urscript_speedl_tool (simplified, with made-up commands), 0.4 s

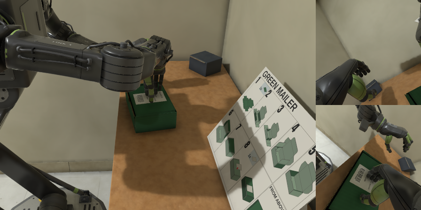R -20 529 925, 2 99 -15, -16 15 97, 52, tips 15 14 124, 21 81 125, 4 81 125, -12 80 122, -28 82 109. L 2 471 1140, 79 58 19, -56 82 -14, 52, tips 15 -14 124, 21 -80 125, 4 -80 126, -12 -80 122, -27 -82 109. Base. Camera 1422, 1 52 85, 100 -2 0

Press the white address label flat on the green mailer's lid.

right: speedl(in_tool([0.005, 0.051, 0.013, 0.00, 0.00, 0.00]), a=5)
right: rq_move(117)
right: set_thumb([0.000, 0.000, 0.000])
right: set_index([0.000, 0.000, 0.000])
right: set_middle([0.000, 0.000, 0.000])
right: set_ring([0.000, 0.000, 0.000])
right: set_little([0.000, 0.000, 0.000])
left: speedl(in_tool([-0.001, 0.001, 0.000, 0.00, 0.00, 0.00]), a=5)
left: rq_move(118)
left: set_thumb([0.000, 0.000, 0.000])
left: set_index([0.000, 0.000, 0.000])
left: set_middle([0.000, 0.000, 0.000])
left: set_ring([0.000, 0.000, 0.000])
left: set_little([0.000, 0.000, 0.000])
set_base([0.000, 0.000, 0.000])
